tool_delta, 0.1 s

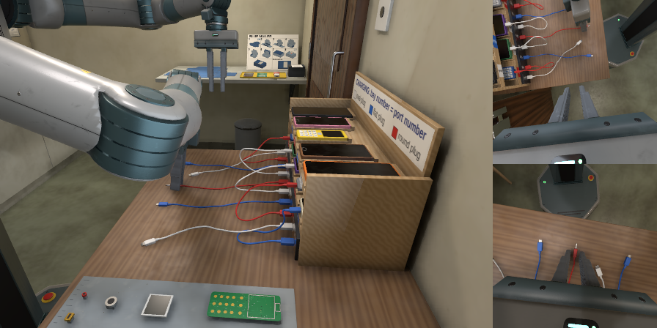R -187 402 689, -17 98 1, 6 0 100, 22. L -92 207 945, -2 98 -21, -100 0 8, 24. Camera 416, 0 45 89, 100 0 0

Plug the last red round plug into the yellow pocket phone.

R500500500500500499478 L500500500500500500500
